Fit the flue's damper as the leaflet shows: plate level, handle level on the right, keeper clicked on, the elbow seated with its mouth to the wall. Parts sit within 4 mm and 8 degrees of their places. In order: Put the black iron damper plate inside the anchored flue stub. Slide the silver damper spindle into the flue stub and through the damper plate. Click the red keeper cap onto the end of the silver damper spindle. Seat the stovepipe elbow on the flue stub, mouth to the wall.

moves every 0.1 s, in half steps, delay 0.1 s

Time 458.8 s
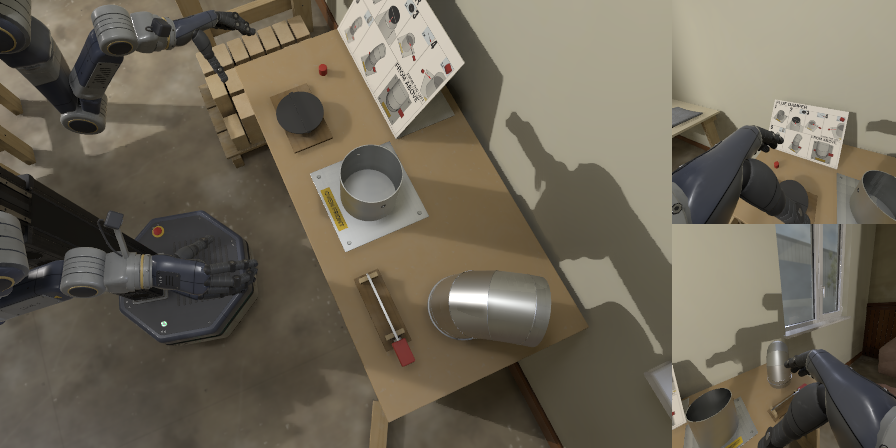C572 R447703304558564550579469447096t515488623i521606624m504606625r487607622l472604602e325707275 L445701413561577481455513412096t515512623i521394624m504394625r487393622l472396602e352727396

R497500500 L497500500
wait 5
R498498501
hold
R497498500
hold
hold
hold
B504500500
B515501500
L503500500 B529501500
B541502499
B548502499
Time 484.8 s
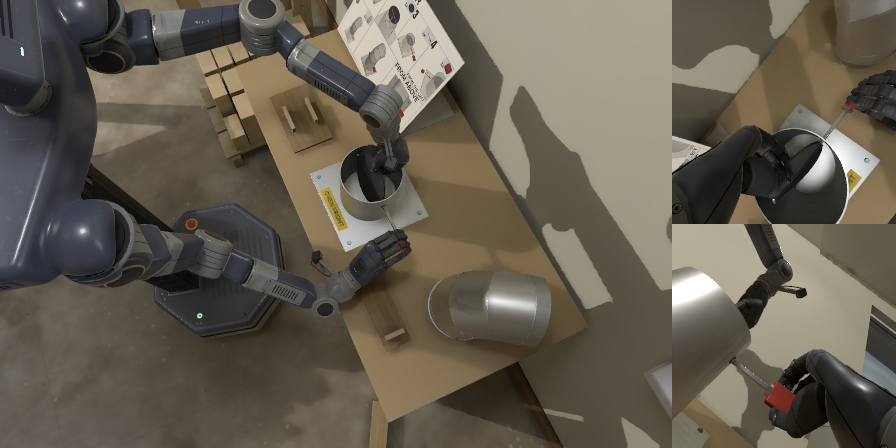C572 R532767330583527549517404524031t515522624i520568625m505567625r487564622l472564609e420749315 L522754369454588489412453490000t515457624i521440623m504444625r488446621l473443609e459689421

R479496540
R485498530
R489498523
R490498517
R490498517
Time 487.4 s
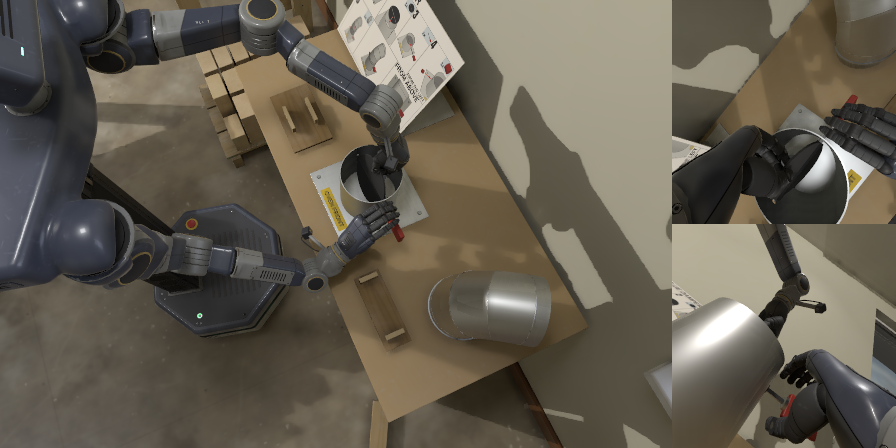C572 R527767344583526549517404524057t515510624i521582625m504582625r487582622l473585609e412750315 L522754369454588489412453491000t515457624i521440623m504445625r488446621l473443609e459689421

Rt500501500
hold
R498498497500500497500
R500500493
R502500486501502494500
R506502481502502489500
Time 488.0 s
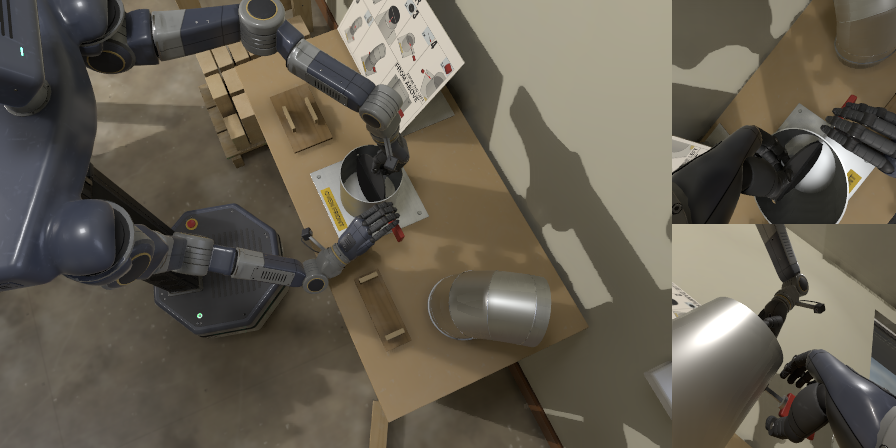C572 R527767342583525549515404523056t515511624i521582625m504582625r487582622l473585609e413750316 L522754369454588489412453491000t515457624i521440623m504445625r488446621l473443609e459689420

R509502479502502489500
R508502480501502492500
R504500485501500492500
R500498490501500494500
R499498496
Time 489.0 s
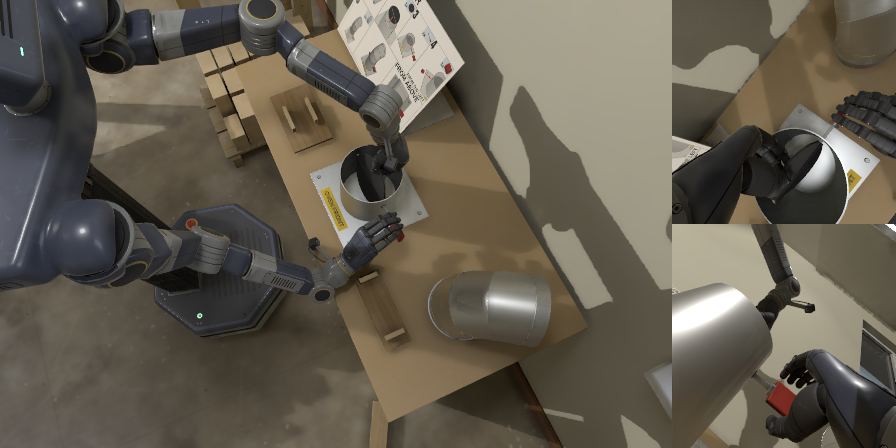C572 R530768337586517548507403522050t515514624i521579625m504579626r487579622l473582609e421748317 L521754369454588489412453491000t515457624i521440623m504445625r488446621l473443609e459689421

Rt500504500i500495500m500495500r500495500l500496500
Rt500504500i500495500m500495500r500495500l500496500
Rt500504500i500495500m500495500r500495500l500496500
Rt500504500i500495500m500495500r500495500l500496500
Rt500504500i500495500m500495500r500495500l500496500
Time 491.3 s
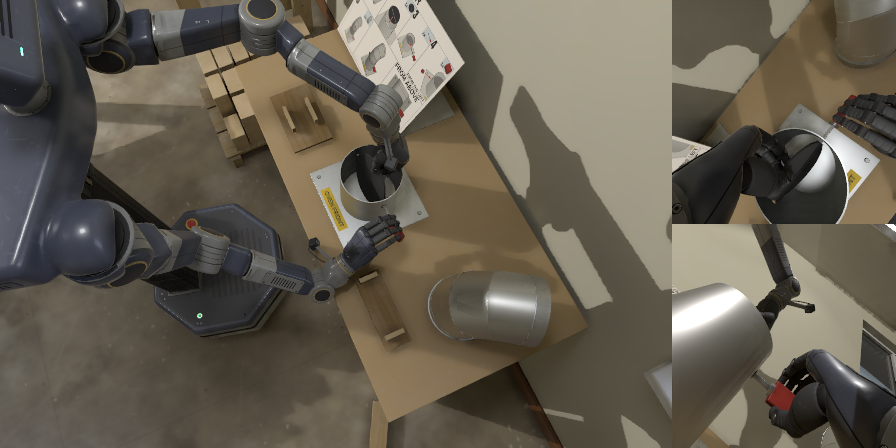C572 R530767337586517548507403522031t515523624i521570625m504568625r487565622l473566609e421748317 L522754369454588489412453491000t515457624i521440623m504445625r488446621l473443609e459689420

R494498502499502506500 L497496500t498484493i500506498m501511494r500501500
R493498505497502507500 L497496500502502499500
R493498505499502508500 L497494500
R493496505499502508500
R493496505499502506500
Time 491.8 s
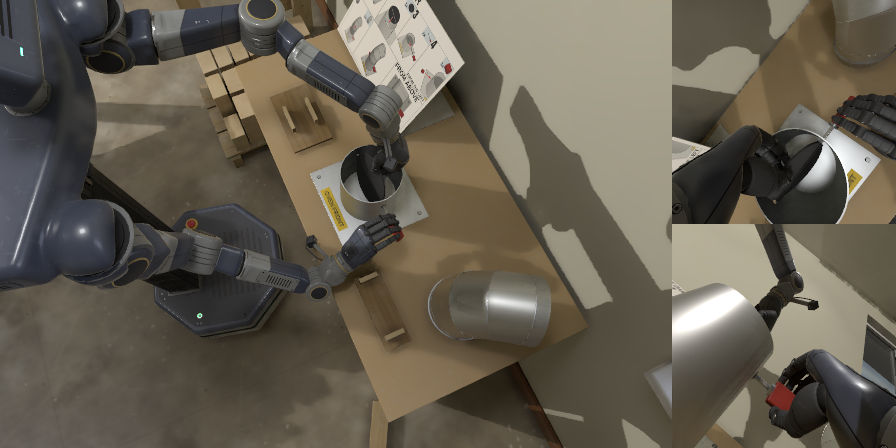C572 R529768338586523546514404523031t515523624i521570625m503568625r487565622l473566609e415750316 L522753368455589490412454491000t515457624i521440623m504445625r488447621l473443609e459689420

R495496503500500503500
hold
hold
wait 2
R497498502500500503500 L497496500501502502500
hold
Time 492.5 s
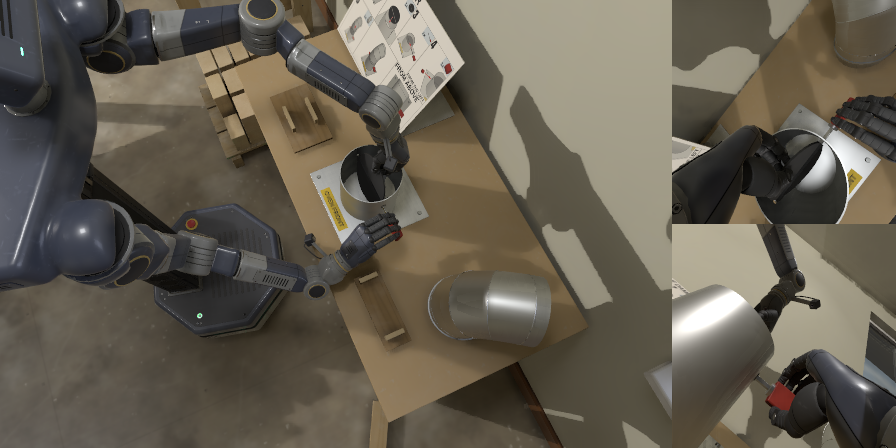C572 R529767338585525546516404524031t515523624i521570625m503568625r487565622l473566609e414750316 L522754369454588491412453491000t515457624i521440623m504445625r488447621l473443609e459689420

R497498502500500503500 L499494498502500499500
R497498502501500504500
R495498503501502504500t500522494m501494498r500495498
R495498506500500503500
R494498509
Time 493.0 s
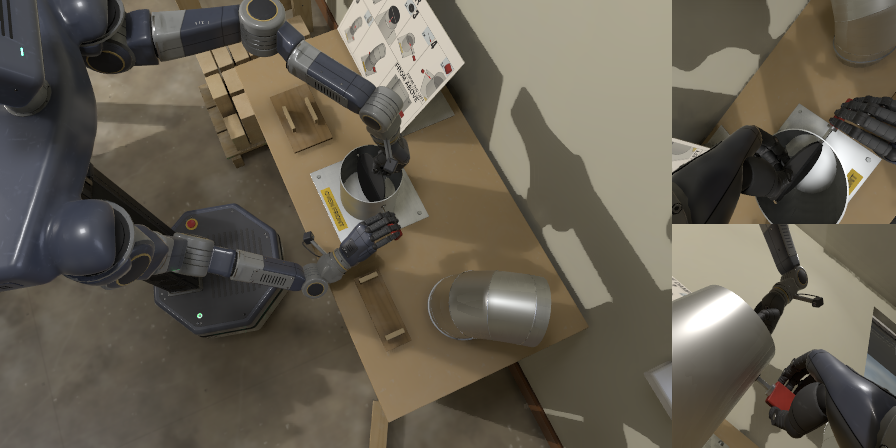C572 R528767339584528546519405524031t515523624i521570625m504568625r487565622l473566609e412750315 L522753368455589492412454491000t515457624i521440623m504445625r488447621l473443609e459689419

R494498509
R493498510
R491498511498502501500
R492498513
R492498513
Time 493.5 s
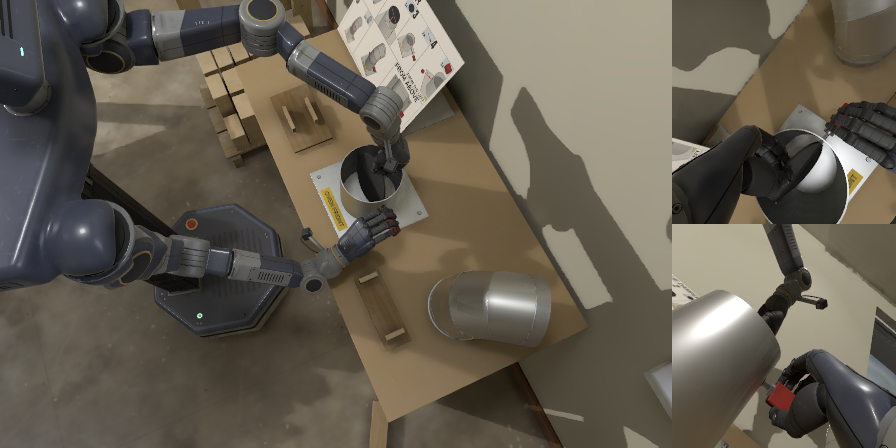C572 R527767341584529545520405525031t515523624i521570625m504568625r487565622l473566609e410751314 L522753368455589492412454491000t515457624i521440623m504445625r488447621l473443609e459689419

R492498513
R493498510
R495498506
R495498503
hold
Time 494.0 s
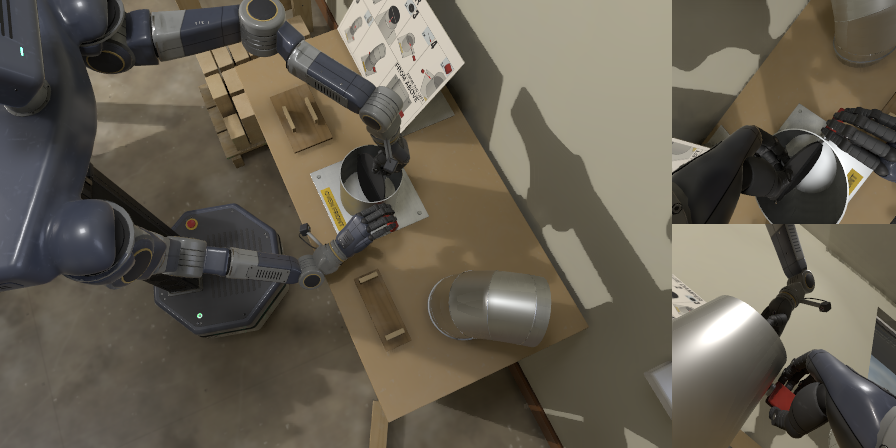C572 R526767344584529545520405525031t515523624i521570625m504568625r487565622l473566609e408751314 L522753368455589492412454491000t515457624i521440623m504445625r488447621l473443609e459689419

hold
Lt499488496i500504499m501508496r500499500
Lt500496499i500501500m500503499
Lt500501500i500499500m500499500l500499500
Lt500502500i500498500m500498500r500498500l500497500
Lt500503500i500497500m500497500r500497500l500496500
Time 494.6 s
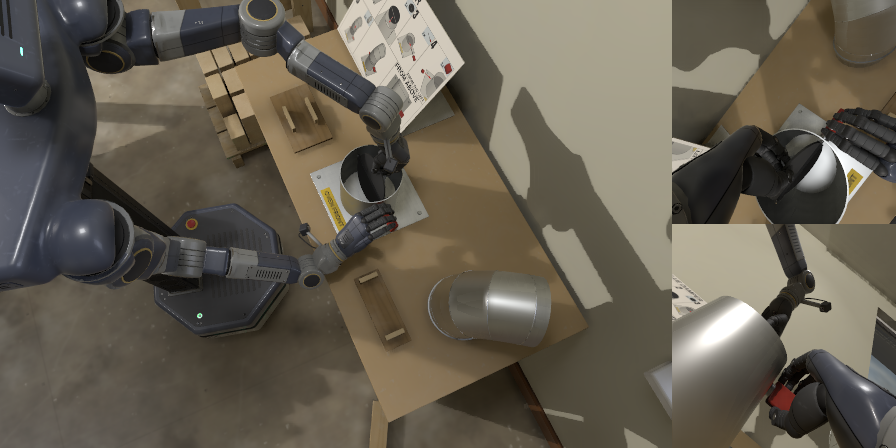C572 R526767344584529545520405525031t515523624i521570625m504568625r487565622l473566609e408751314 L522753368455589492412454491003t516459624i521438623m504443625r488446621l473442609e459689419

L496500501t500504499i500496500m500496499r500495500l500495500
Lt500513500i500490501m500490500r500490500l500492500
Li500491502r500490501l500492500
Lt499510501i500495502l500494500
Li500501501r500496501
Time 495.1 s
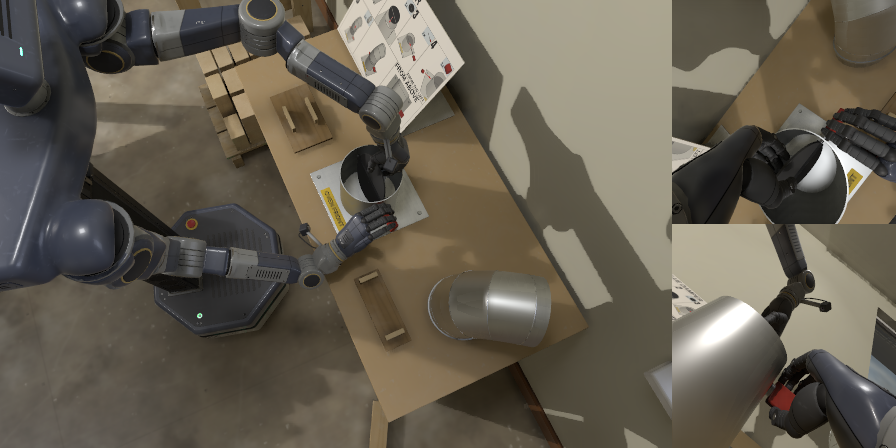C572 R526767344584529545520405525031t515523624i521570625m504568625r487565622l473566609e408751314 L522753368455589492412454491026t515472624i521428625m504433625r488434621l473431609e459689420

L497498500t500502500i500504500
L500490500i500504500
L501480502
L500466507
L500452514
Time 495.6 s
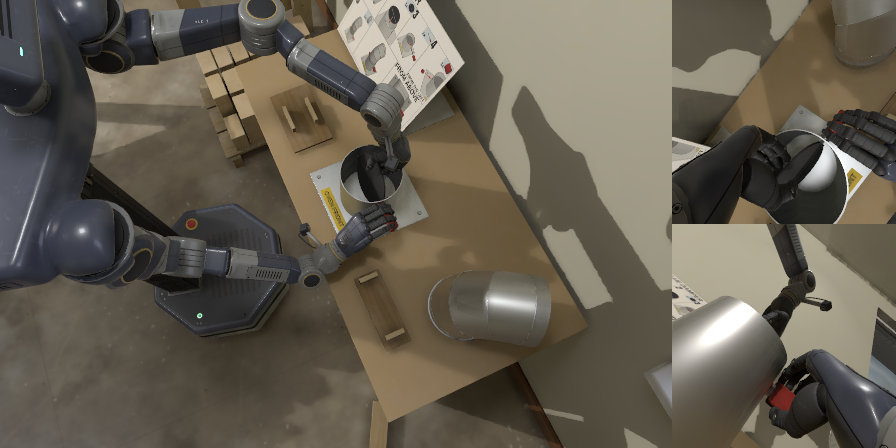C572 R526767344584529545520405525031t515523624i521570625m504568625r487565622l473566609e408751314 L522749369455589492412454491026t515474624i521432625m504432625r488432622l473431609e459687420

R497498502498500501500 L498448528503500500500e500468514
R498498501498500504500 L494452543506498498500
R498496501496498508500 L489470560511498495500
R498496501493500515500 L483492573514498492500
R498494501491500521500 L477516585519496492500e479498557
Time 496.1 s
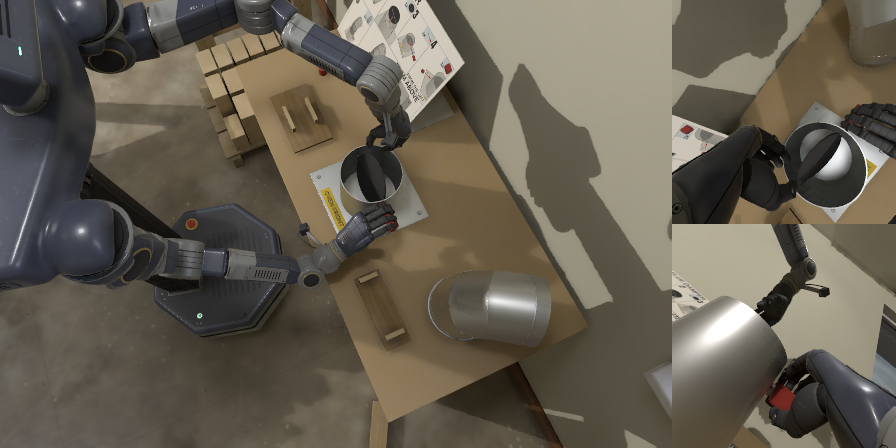C572 R526767344582536544526408528031t515523624i521570625m504568625r487565622l473566609e406751311 L521740383458591498410458486026t515474624i521432625m504432625r488432622l473431609e457681430

R498494501489500525500 L473532590521496492500e475500557
R498494504488500528500 L469540588521496492500e472506554
R500494503489500530500 L468540586520496490500t500502500i500498500m500498500r500498500l500498500e469506554
R500494503486500529500 L467540588519496492500e465506554
R500494503486500529500 L463540590520494493500t500504500i500496500m500496500r500496500l500496500e464506550
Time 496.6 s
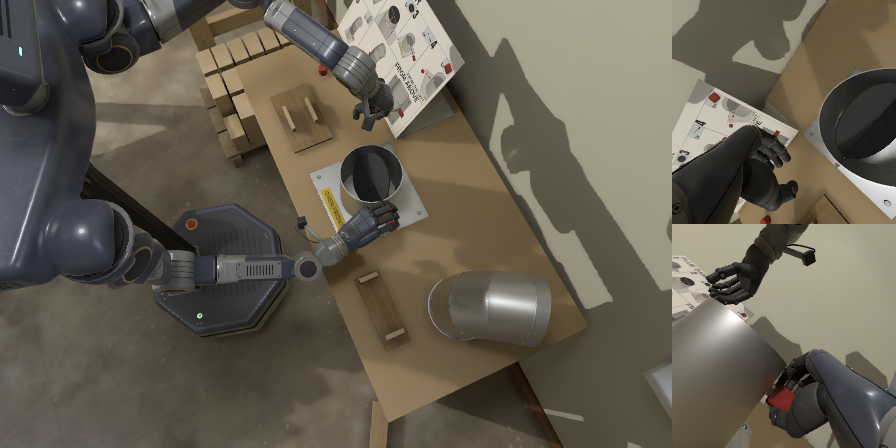C572 R527767344569561539549421538031t515523624i520570625m504568625r487565622l473566609e404753305 L513751408465593514408469475029t515475624i521431625m504431625r488431622l473429609e448682447

R500494503488500528500 L461538587519494492500t500512500i500489500m500489500r500489500l500488500e464506546
R501494504488500531500 L458538586519496492500e459506546
R501496504488500531500 L456538586519496492500e460510541
R502496503488500531500 L456536586519494492500e456506541
R502496503486498529500 L456534586516494491500m500499500e455504540
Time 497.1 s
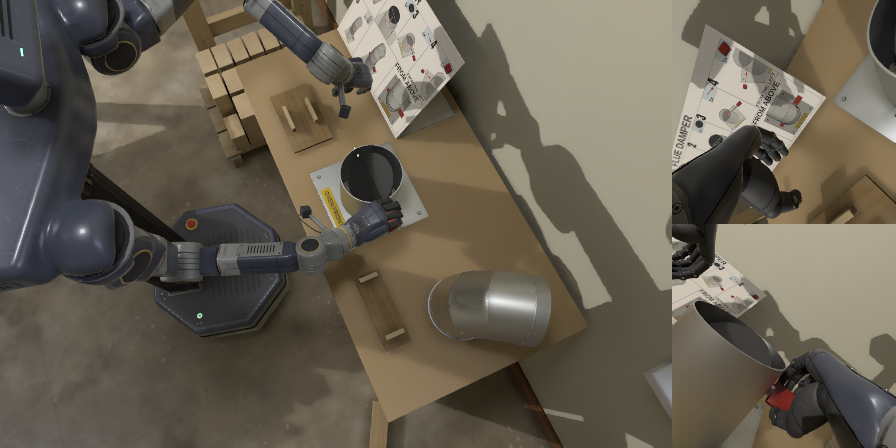C572 R527766344549582530568443546031t515523624i520570625m504568625r487565622l473566609e409751313 L502761433472591529408482466051t515487624i521420625m504420625r488420622l473417609e436684459

R502498503488500531500 L454534587516496491500e454510535
R502498503486500532500 L456532586516496491500e453508534
R501498502486500532500 L457532585516496491500e450512530
R501498502488500531500 L463530576513496491500e454514525
R502500503488498531500 L470524565510496490500e464508518
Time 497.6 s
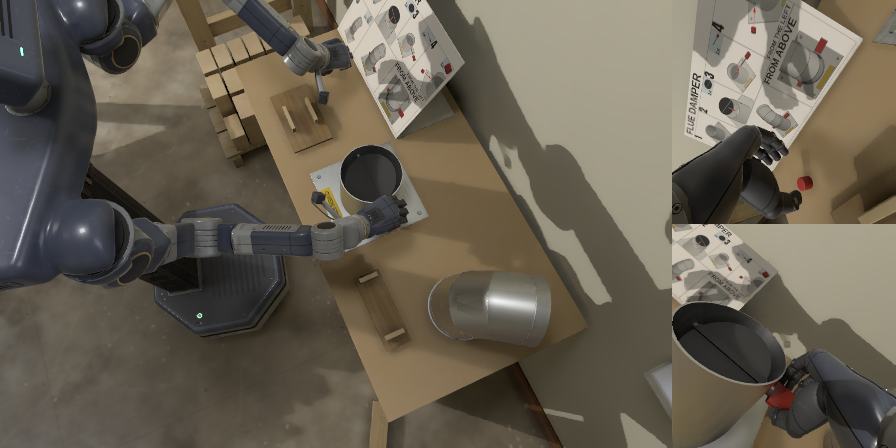C572 R527766345523595519581470551031t515523624i520570625m504568625r487565622l473566609e422745326 L491771457478589541408495461052t515487624i521420625m504420625r488420622l473417609e422686469

R502500503488498531500 L479516547510498493500e477506512
R502498503486498529500 L488508528507500495500e489502505
R501500502489500525500 L494504512e494504502
R501500502491500521500 Le500500500
R498498501494498516500t499522494i501488497
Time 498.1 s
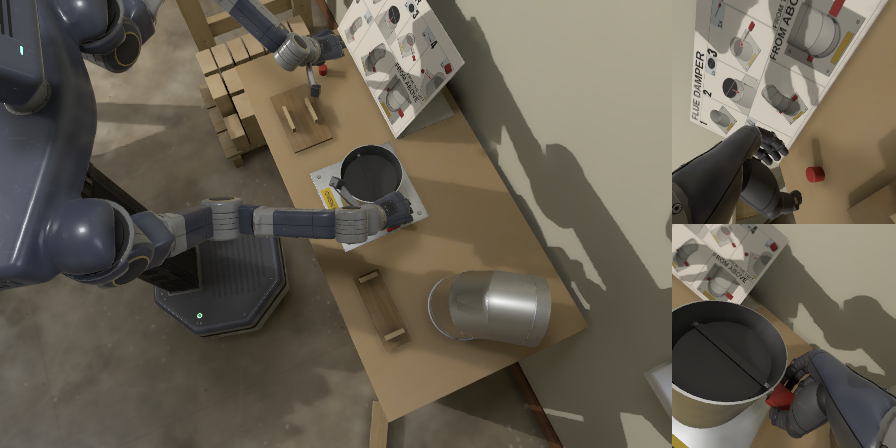C572 R528766345498600508585497553031t515523624i520570625m504568625r487565622l473566609e435737333 L488774464481588544408500460052t515487624i521420625m504420625r488420622l473417609e418687471

R497498500497498510500
R497498500498500504500
hold
hold
Rt500525493i500486497r501494498 L497506500
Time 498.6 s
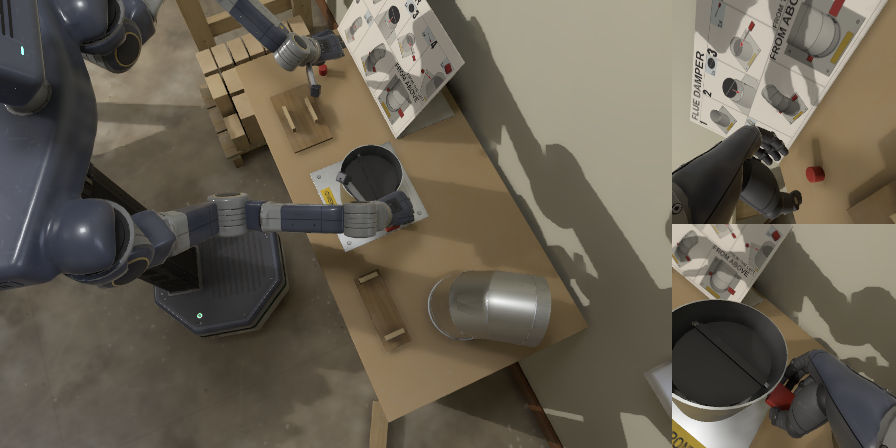C572 R528766345494600506585502553031t515523624i521570625m504568625r487565622l473566609e437736334 L488774464481588544408500460052t515487624i521420625m504420625r488420622l473417609e418687471

Rt500529491i499484496m500492498 L496518501
Ri499483495m500492497 L495530503
Rt500530490 L495540506
L495546506
L495546506
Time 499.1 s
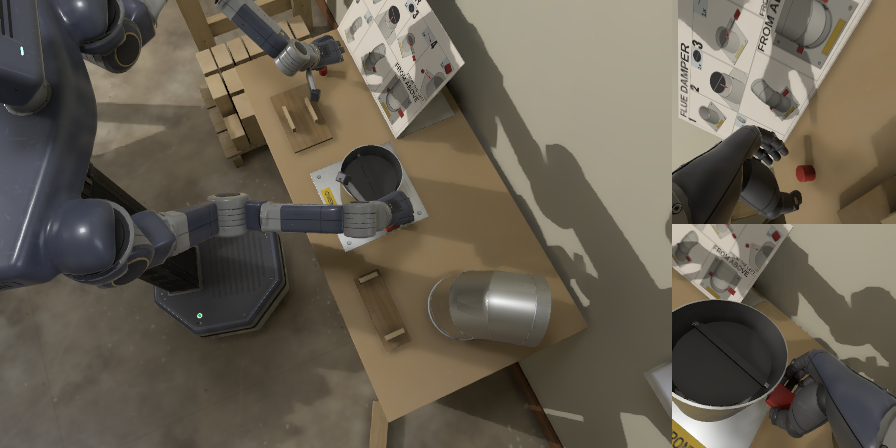C572 R528766345494600506585502553031t515523624i521570625m504567625r487565622l473566609e437736334 L487781466481588544408500460052t515487624i521420625m504420625r488420622l473417609e418691470

L495536506
L495524503e507512493
L497514502
L497508500
hold
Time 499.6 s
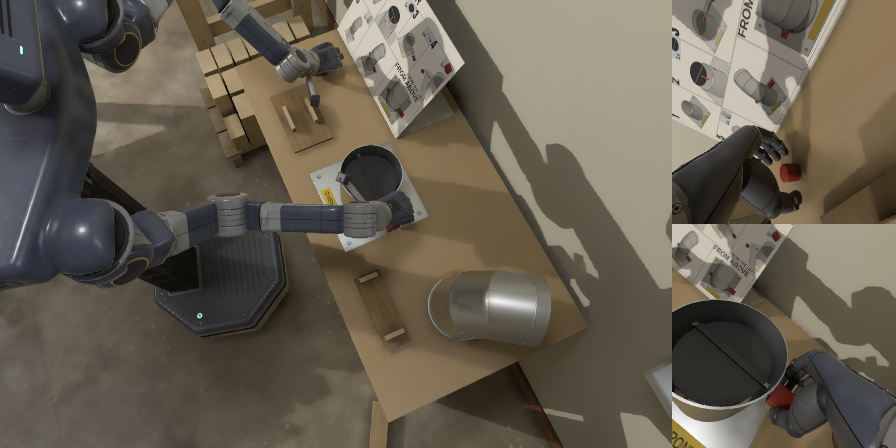C572 R528766345494600506585502553031t515523624i521570625m504567625r487565622l473566609e437736334 L486790467481588544408500460052t515487624i521420625m504420625r488420622l473417609e419697468

L499500498
Lt500495500i500504500m500505500r500504500l500503500
Li500505500r500505500l500504500
Lt500495500i500505500m500505500r500505500l500504500
Lt500496500i500505500m500505500r500506500l500504500
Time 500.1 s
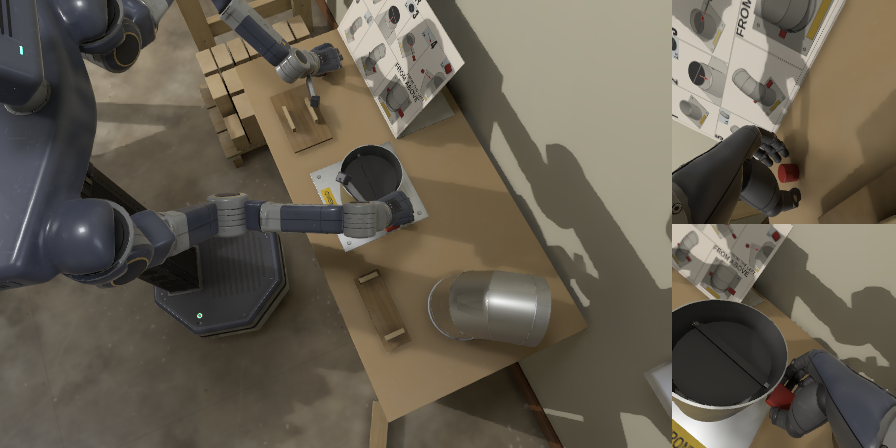C572 R528766345494600506585502553031t515523624i521570625m504567625r487565622l473566609e437736334 L487790467481588544408500460044t515483624i521424625m504424625r488424622l473421609e419697468

Lt500496500i500505500m500505500r500505500l500504500
Lt500496500i500505500m500505500r500506500l500504500
Lt500496500i500505500m500505500r500506500l500504500
Lt500496500i500505500m500505500r500506500l500504500
Lt500496500i500505500m500506500r500506500l500505500
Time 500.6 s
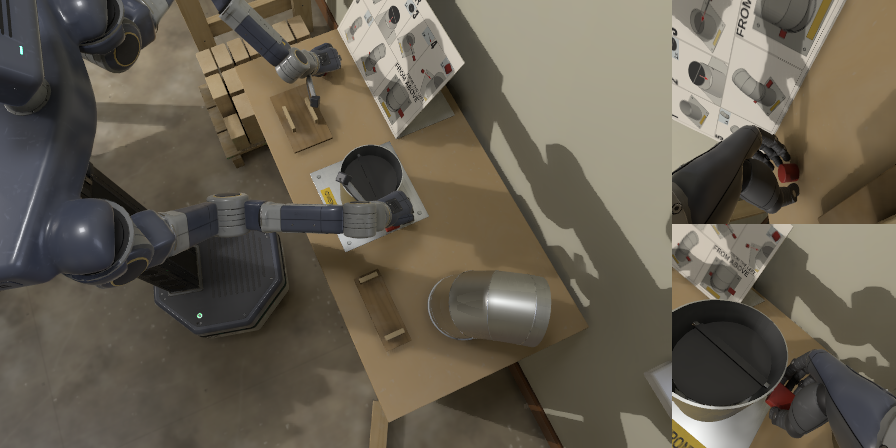C572 R528766345494600506585502553031t515523624i521570625m504567625r487565622l473566609e437736334 L487790467481588544408500460031t515477624i521432625m504432626r488433622l472427609e419697468

Lt500496500i500505500m500506500r500506500l500505500
Lt500496500i500505500m500506500r500506500l500505500
Lt500495500i500505500m500506500r500506500l500505500
Lt499500500i500506500m500501500r500506500l500505500
L497498500t500494499i500503499m500503499l500508500
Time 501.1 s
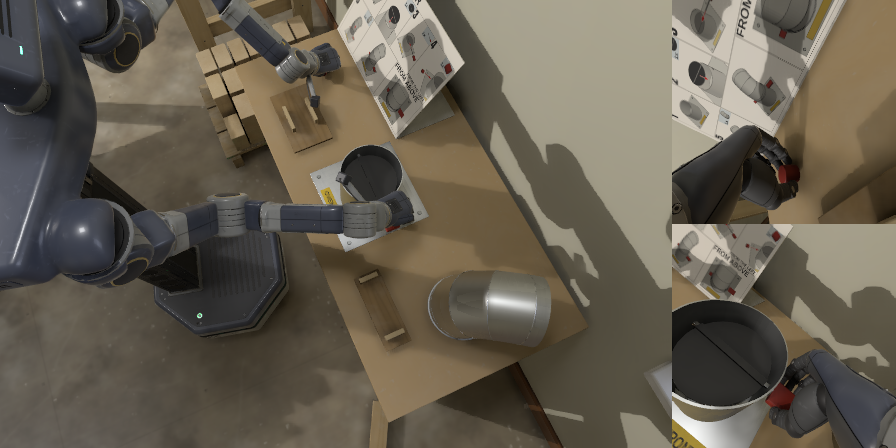C572 R528766345494600506585502553031t515523624i521570625m504567625r487565622l473566609e437736334 L487790467481588544408500460020t515474625i521439626m504439626r488442622l472435609e419697468

Lt501482495i499508497m501506497l500507500
Lt503475492i499510496m501507497
hold
L499496498t502477493i499512496m500509497r500501500l500502500
L499490498t502478493m500510496
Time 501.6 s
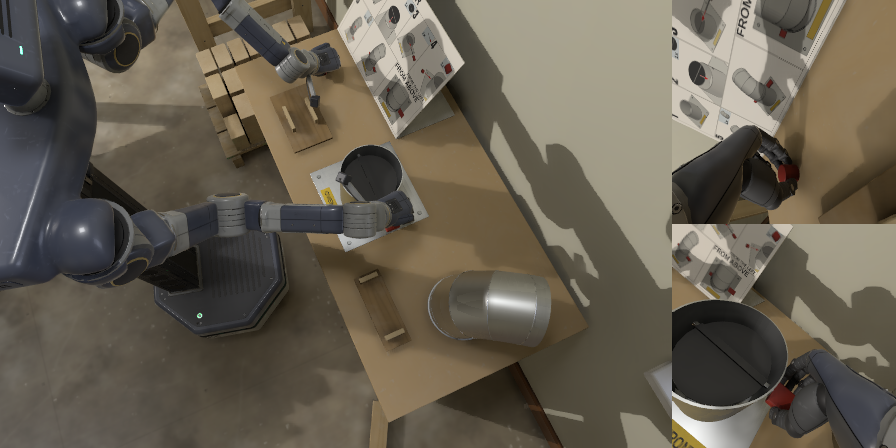C572 R528766345494600506585502553031t515523624i521570625m504567625r487565622l473566609e437736334 L487790467481588544408500460017t516471624i521439626m504438626r488445622l472443609e419697468

L499484498
L498474497
L498464494497500500500
L501460487492500496500
L504462478485500493500e488476511
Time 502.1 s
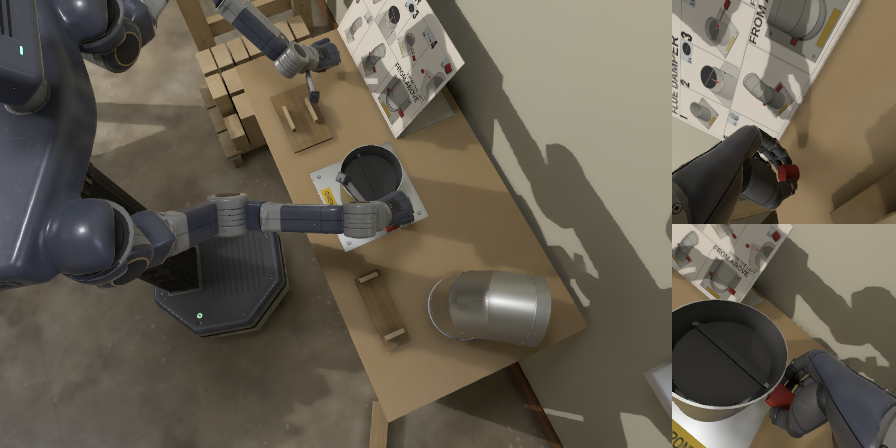C572 R528766345494600506585502553031t515523624i521570625m504567625r487565622l473566609e437736334 L487783466482589542408500460017t516471624i521439626m503438626r488446622l472444609e416693470

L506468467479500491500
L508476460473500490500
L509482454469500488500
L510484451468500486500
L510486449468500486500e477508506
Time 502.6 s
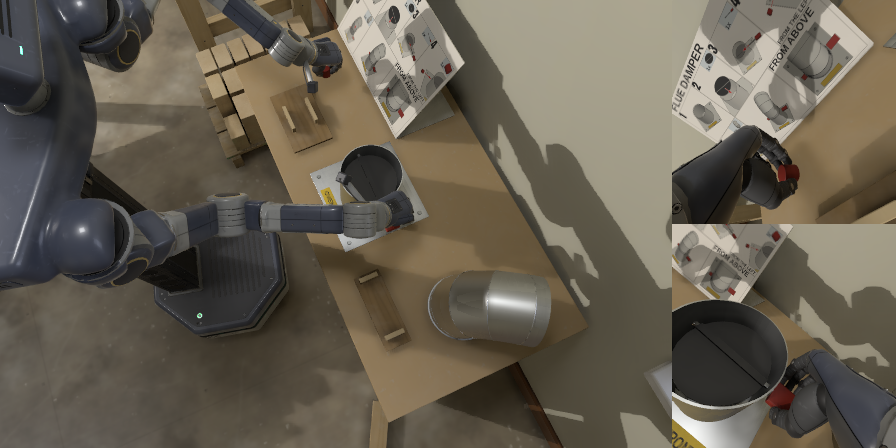C572 R528766345494600506585502553031t515523624i521570625m504567625r487565622l473566609e437736334 L490777455491597521408500460017t516471624i521439626m503438626r488446622l472444609e411691473

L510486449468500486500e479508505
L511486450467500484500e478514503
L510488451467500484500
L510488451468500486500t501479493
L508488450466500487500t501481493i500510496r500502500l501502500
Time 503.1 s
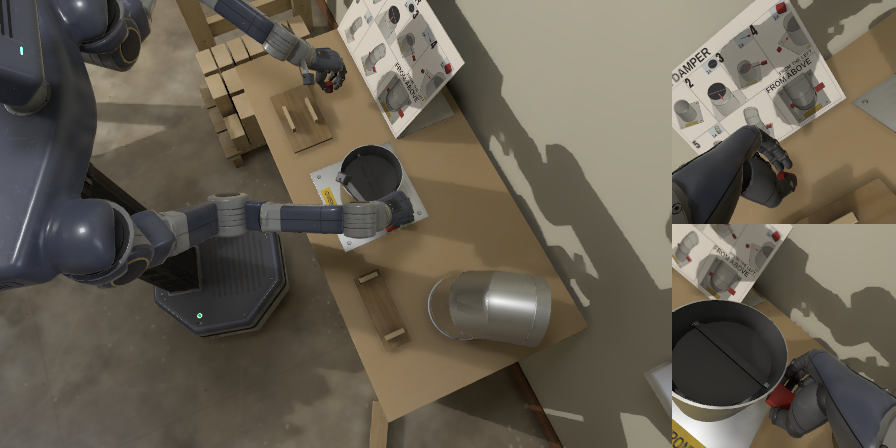C572 R528766345494600506585502553031t515523624i521570625m504567625r487565622l473566609e437736334 L494774439506599487408500460000t516457620i520447623m504446623r488446622l472444609e403696474

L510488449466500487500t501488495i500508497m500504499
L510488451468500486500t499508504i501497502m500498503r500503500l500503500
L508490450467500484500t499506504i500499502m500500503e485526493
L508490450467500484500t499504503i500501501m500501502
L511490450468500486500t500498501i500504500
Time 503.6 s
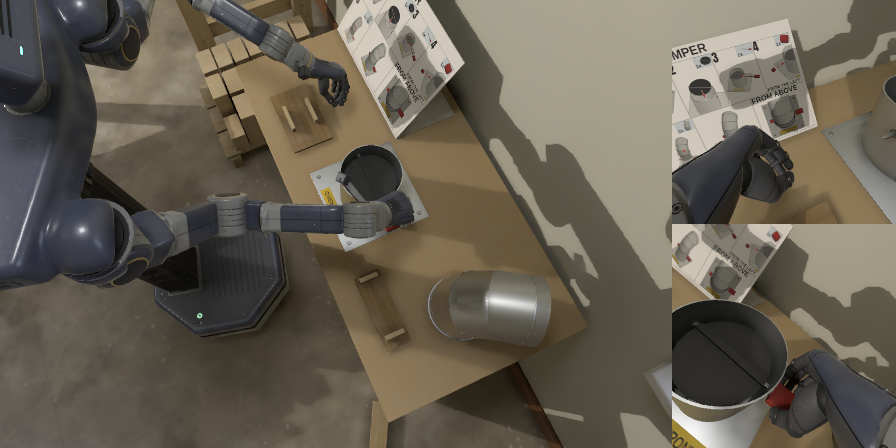C572 R528766345494600506585502553031t515523624i521570625m504567625r487565622l473566609e437736334 L498771424519588457408500460000t515462624i521446625m504448625r488449622l472447609e398703472

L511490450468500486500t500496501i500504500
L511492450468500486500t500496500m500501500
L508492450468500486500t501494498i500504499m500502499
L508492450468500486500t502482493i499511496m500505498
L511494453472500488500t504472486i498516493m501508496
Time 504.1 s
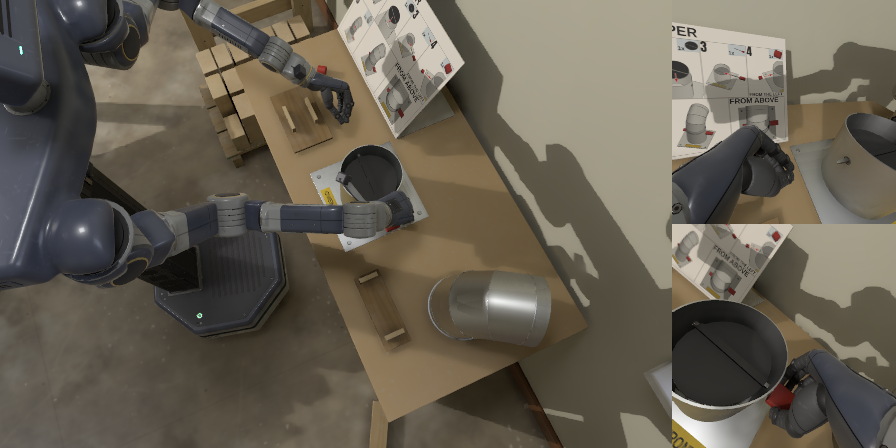C572 R528766345494600506585502553031t515523624i521570625m504567625r487565622l473566609e437736334 L502768410529568433408500460000t515458624i521449626m504451625r488449622l472447609e396712469

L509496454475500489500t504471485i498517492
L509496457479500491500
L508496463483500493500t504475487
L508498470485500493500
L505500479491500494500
